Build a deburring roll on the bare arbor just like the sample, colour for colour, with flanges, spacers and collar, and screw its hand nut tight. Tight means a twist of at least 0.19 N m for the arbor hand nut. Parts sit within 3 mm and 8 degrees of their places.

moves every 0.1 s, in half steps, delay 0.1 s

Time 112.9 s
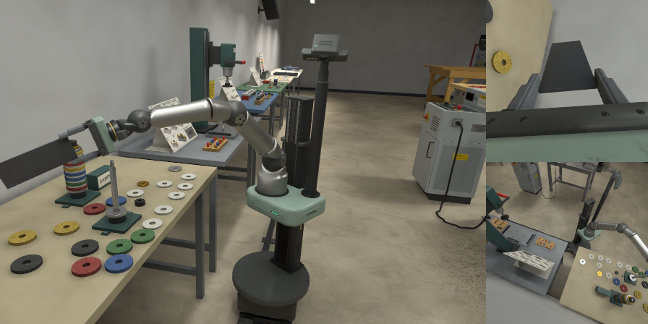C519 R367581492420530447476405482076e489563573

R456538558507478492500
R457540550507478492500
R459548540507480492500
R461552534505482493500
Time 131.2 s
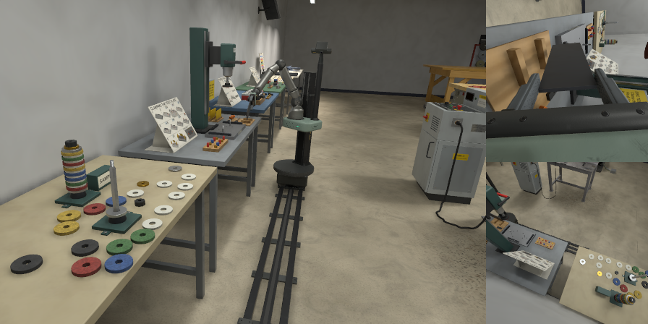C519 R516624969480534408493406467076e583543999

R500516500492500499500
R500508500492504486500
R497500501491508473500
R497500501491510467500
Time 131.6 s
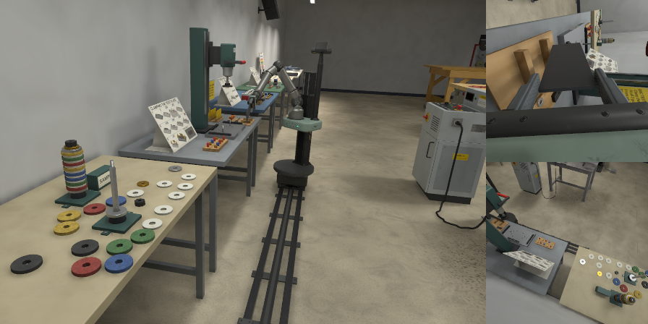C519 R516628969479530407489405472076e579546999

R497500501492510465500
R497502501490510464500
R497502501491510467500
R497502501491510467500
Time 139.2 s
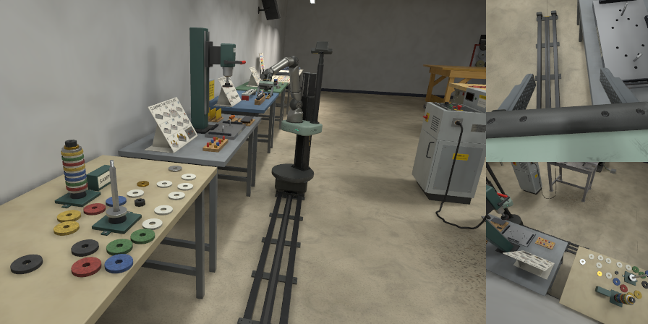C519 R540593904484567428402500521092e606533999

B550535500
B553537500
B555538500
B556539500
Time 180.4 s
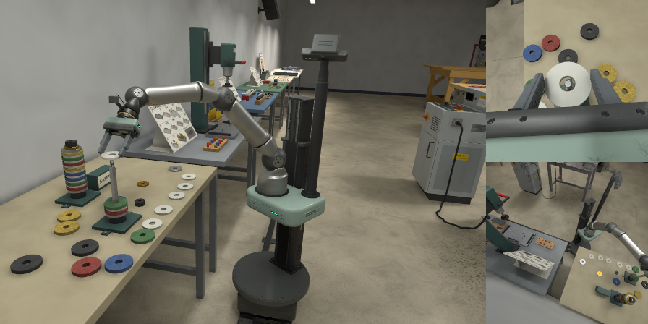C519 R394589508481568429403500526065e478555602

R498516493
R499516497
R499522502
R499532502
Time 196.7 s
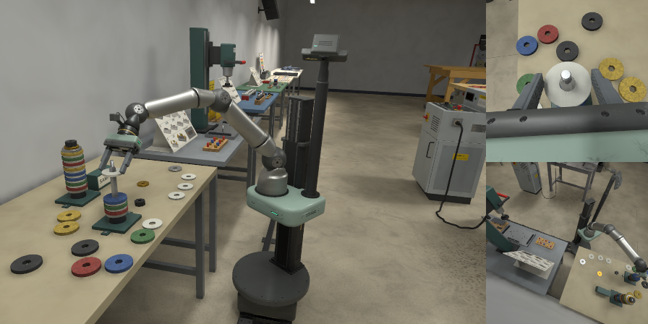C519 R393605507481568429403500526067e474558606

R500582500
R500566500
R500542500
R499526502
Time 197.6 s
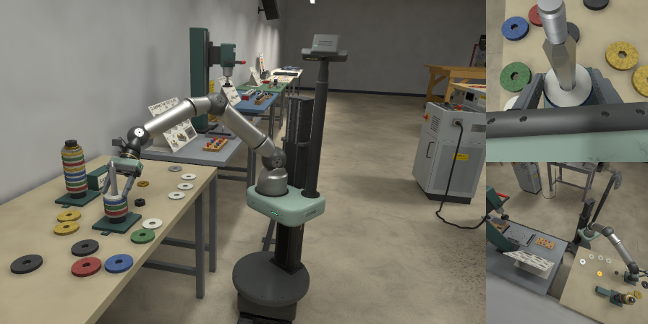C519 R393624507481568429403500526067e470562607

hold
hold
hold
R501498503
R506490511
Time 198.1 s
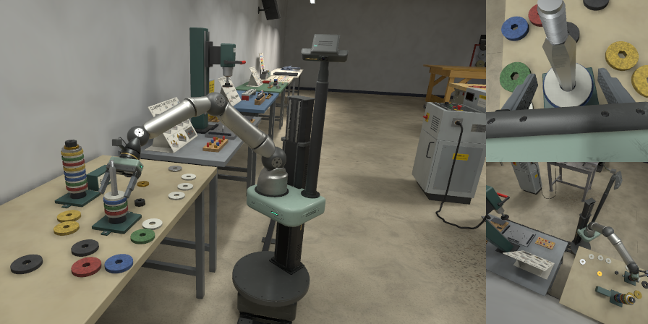C519 R393624507481568429403500526086e470562607

R515482521
R537476525498502499500
R559474525e542454540
R583482508497502501500
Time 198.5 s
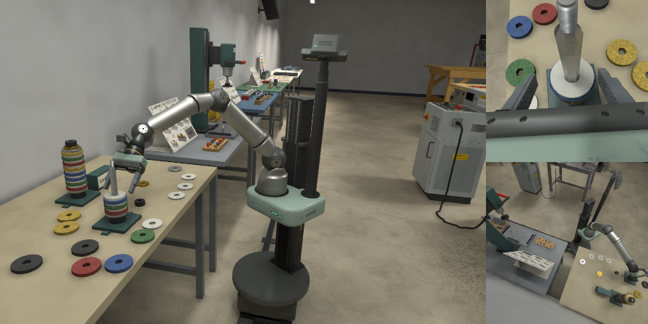C519 R397620511481568429404500526086e474557611

R594498485496504500500
R591510458496504500500
R577518440496504500500
R560526423495504502500
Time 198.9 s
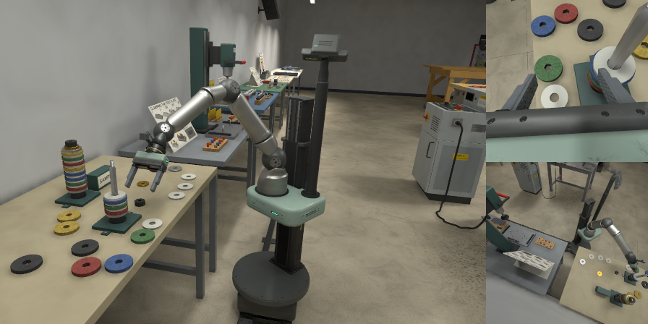C519 R417619508478565428404500529086e484548615

R543530412495506502500
R522534404496506500500
R507532400495504502500
R492532400495504502500
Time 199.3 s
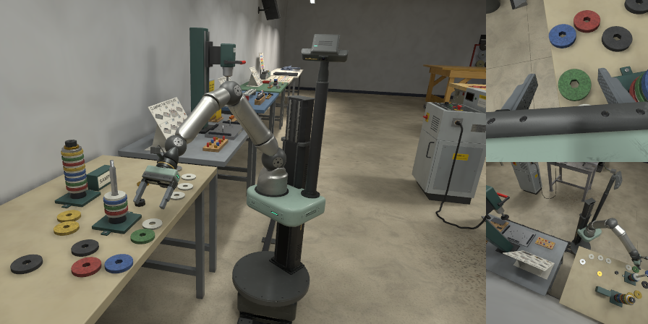C519 R427625489474562426406500533086e485550602

R480530402495506502500
R469532404495506502500
R462532410495504502500
R462528427495504502500
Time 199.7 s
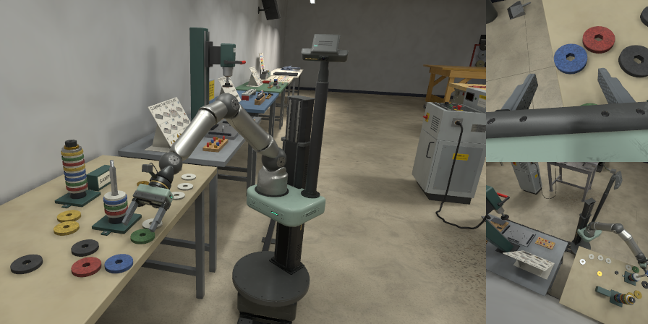C519 R423633467471559425407500536086e483561582

R469524447
R480514473
R492504493
hold
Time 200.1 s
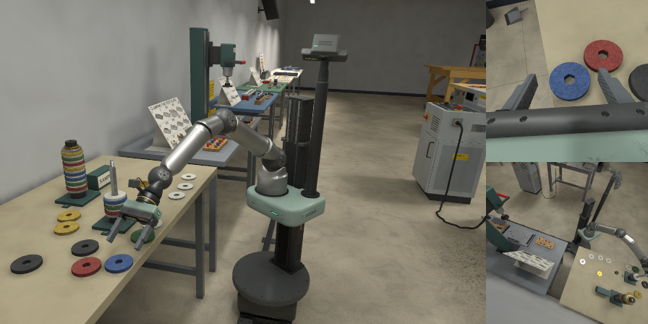C519 R417638455470558424407500538086e481572571

hold
R492514486
R487530473
R489544474
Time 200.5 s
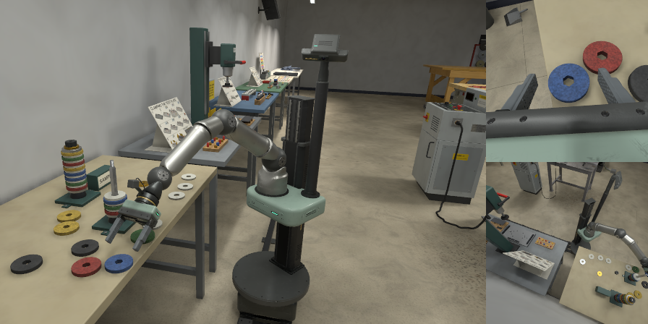C519 R416639454469557424407500538086e480574570

R493542484
R496534494
R499522497
R500510500
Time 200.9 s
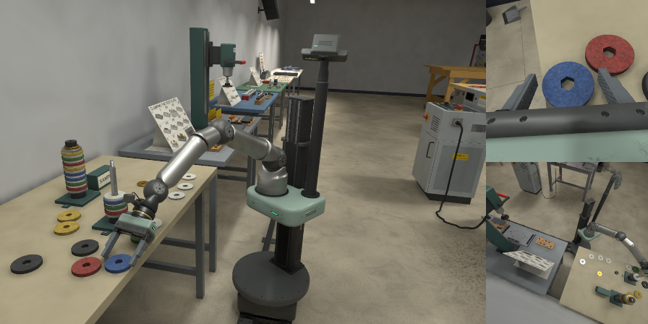C519 R415648450469558424407500538086e478581566

R500504500
hold
hold
R500500500500500500460
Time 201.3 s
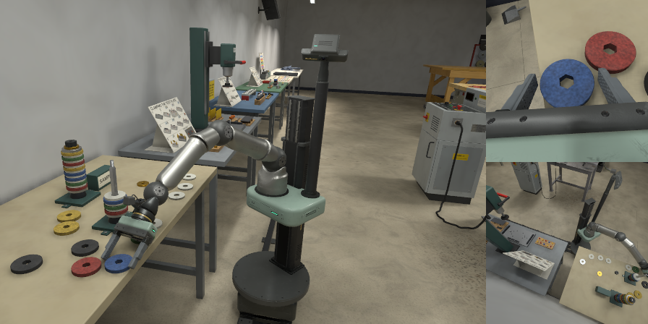C519 R414649450469557424407500538086e478582565

R500500500500500500460
R500500500500500500460
R500500500500500500490
R500498500500500500490
R499486502500500500490
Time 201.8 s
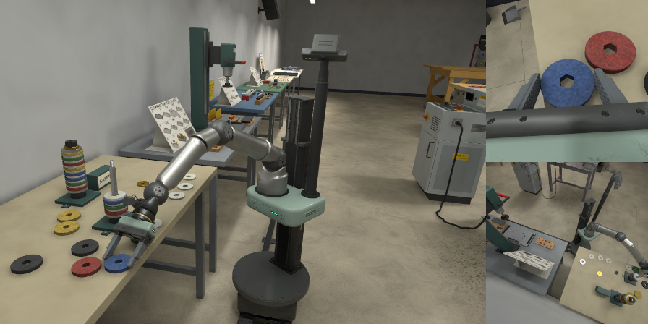C519 R414649450469557424407500538075e478582566

R498470506
R497452514500502500500
R494434521500506500500e517458517
R490416532500508500500
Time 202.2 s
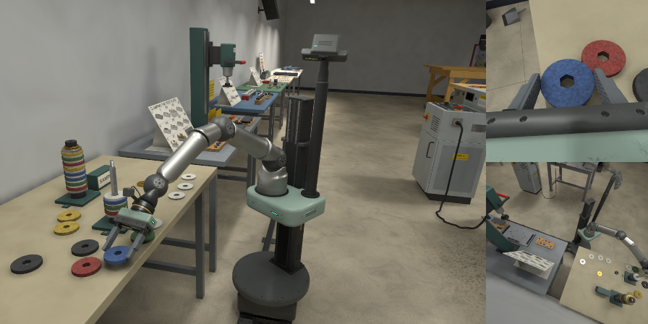C519 R414641452468557424408500539075e479578567

R484408541500512500500
R484404547500514500500
R483406549502516501500
R481410555502516501500
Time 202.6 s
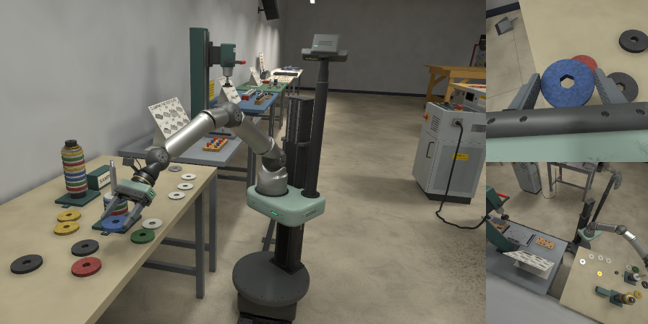C519 R410620461461557428412500547075e486566572

R479412559500516500500
R477414566500518500500
R478420567500518500500
R476426574500518500500
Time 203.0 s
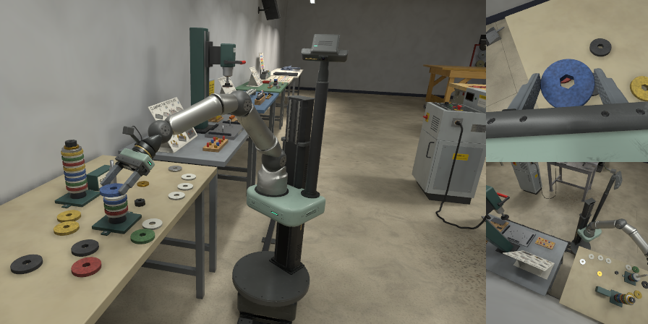C519 R406601475452557433419500559075e495555577

R471432579502516501500
R470444587502516501500
R468458593500514500500
R469478586500512500500
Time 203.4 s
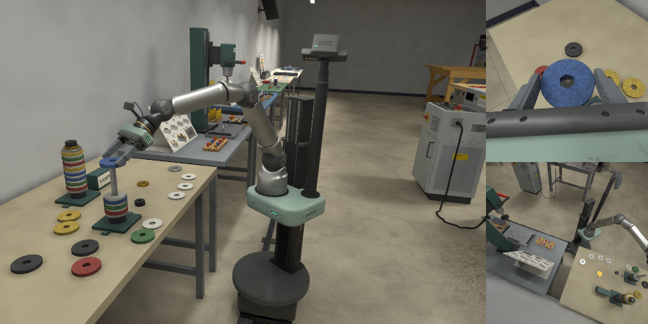C519 R399587493444557440427500568075e502548585

R473498575500510500500
R482514553
R489520534
R495514513
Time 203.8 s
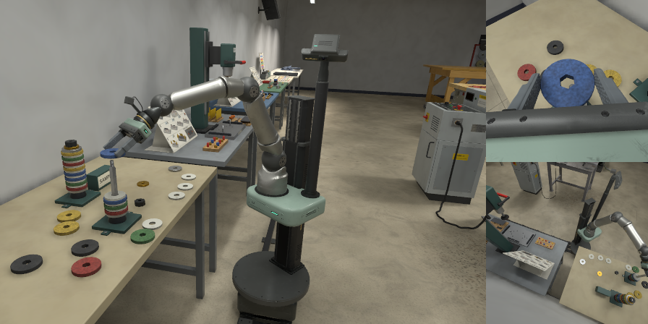C519 R394587508441557443431500572075e503544593

R499504504
hold
hold
R496506494
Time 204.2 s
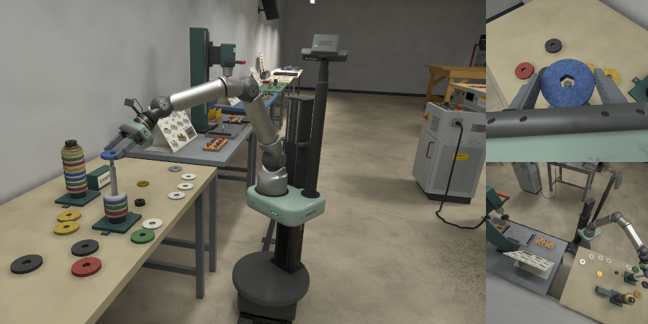C519 R394588509441557443431500572075e502543594

R491514490
R494518493
R498516499
R500522500
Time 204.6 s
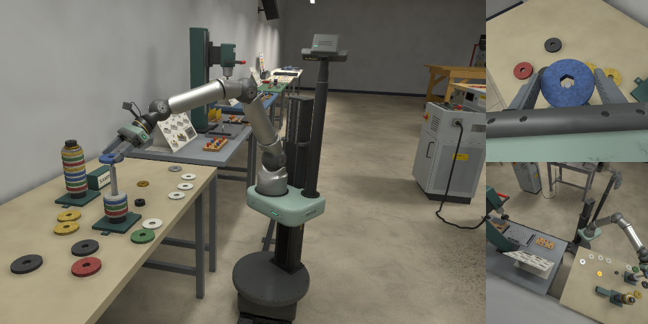C519 R393591508441557443431500572075e501544592

R500532500
R500544500
R500556500
R501574498
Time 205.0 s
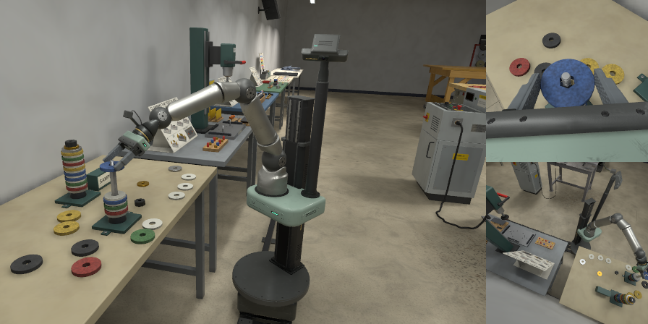C519 R393600508441557443431500572075e499545592

R500586500
R500580500
R500562500
R500540500
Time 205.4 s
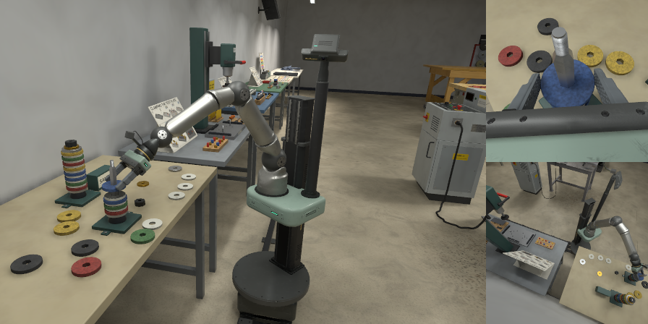C519 R393617508441557443431500572075e493548593

R500524500
R500510500
R500504500
hold
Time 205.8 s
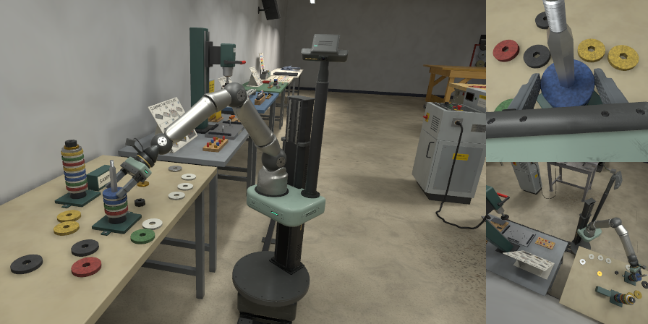C519 R393622508441557443431500572075e490550594

hold
R500500500500500500514
hold
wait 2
R502492505
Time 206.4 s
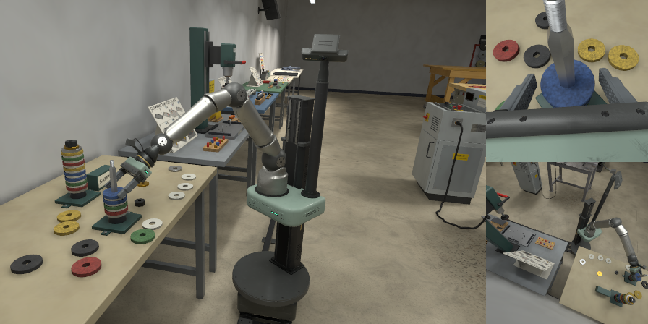C519 R393621508441557443431500572089e490550594

R506480513
R514472529501498498500
R526472549501492498500
R536474568503486499500
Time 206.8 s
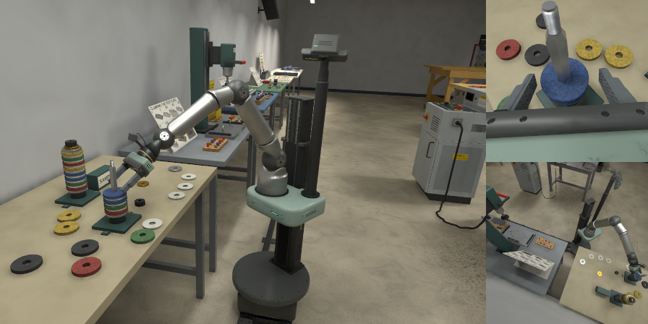C519 R395617512442558442430500571089e493547597

R543482583503482497500e520470593
R550490588503478497500e527474590
R553498591503476497500e536476578
R554506594503474497500
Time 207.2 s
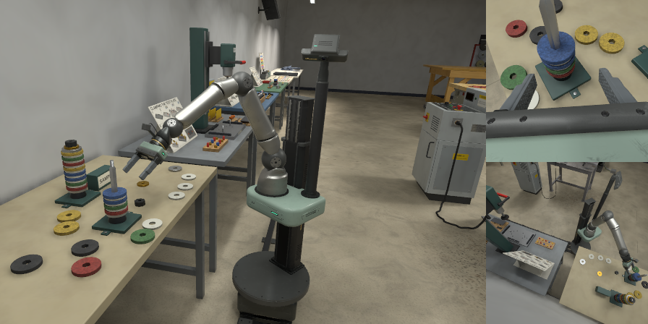C519 R405614531451560436421500561089e497540616

R554510594503472497500
R553518596504470495500
R554522594506470496500
R551528595505472498500
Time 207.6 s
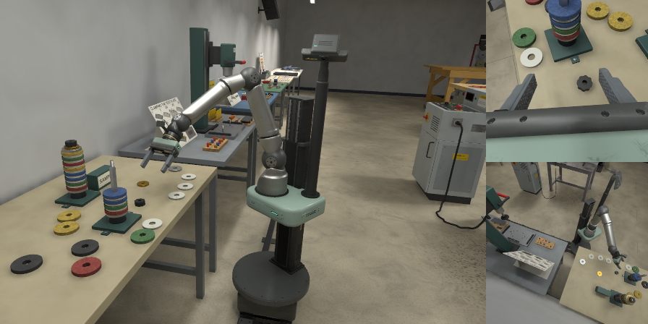C519 R416617552466563430410500543089e506536629

R552532593505472498500
R550536592503472497500
R551540590505472498500
R550546592505474498500
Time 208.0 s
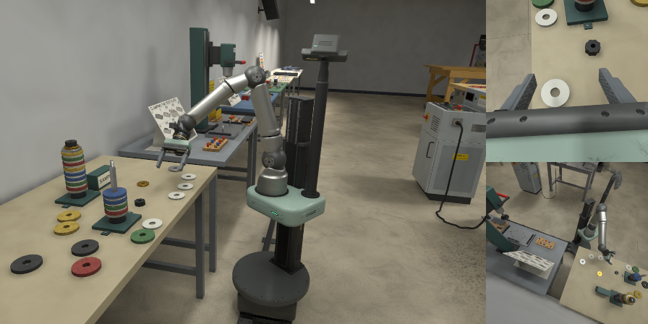C519 R428624573482565426403499523089e511535633

R550552588505476498500
R542552579503480497500
R533548560503486499500e483510534
R523538541503490499500
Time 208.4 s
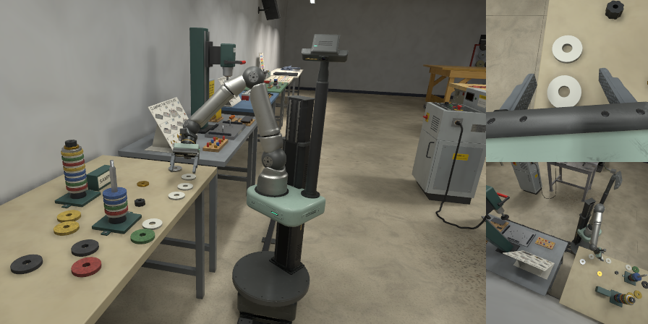C519 R437634591494568427400500508089e510536638

R510518519
hold
hold
R498514482
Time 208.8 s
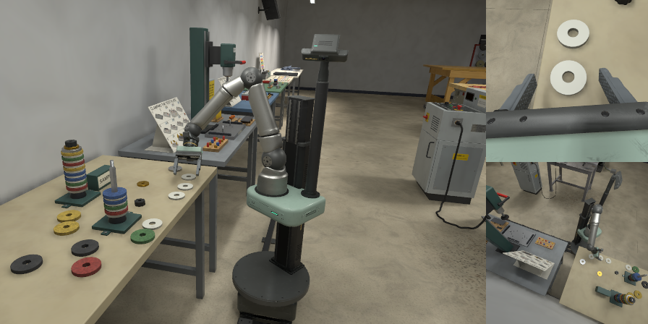C519 R439638595497568427400500504089e508537642

R498528467
R499540470
R500544483
R498536493
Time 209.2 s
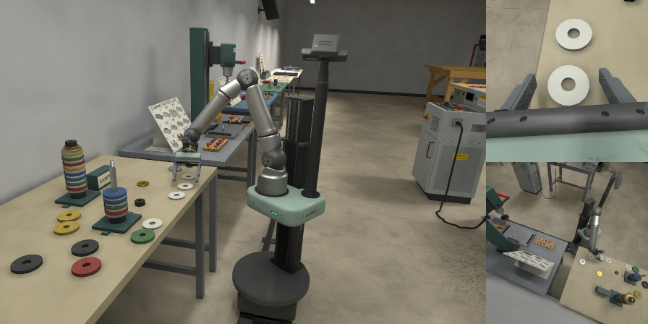C519 R439645589497568427400500504089e503539643

R499522497
R501510498
hold
R500500500
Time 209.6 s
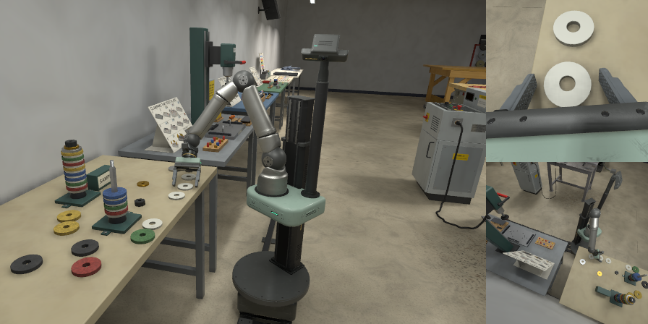C519 R439649588497568427400500504089e499541645

hold
R500500500500500500460
R500500500500500500460
R500500500500500500460
R500500500500500500490
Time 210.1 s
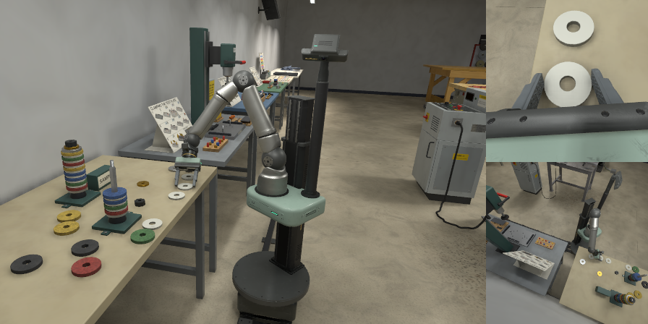C519 R439649588497568427400500504067e499541645

R500498500500500500490
R500486500500500500490
R497472497
R492454486
R486438475
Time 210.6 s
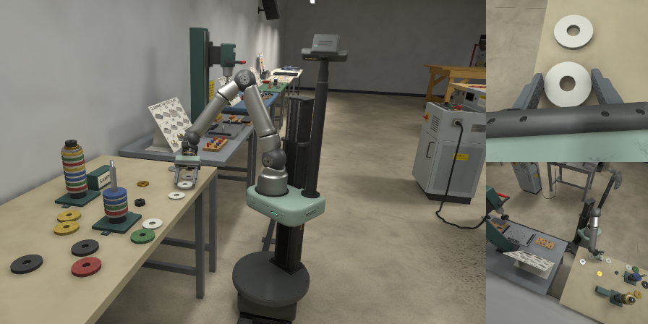C519 R439646588497568427400500504067e501540643

R478426462
R469422447500502500500
R464424437
R461428434497502501500
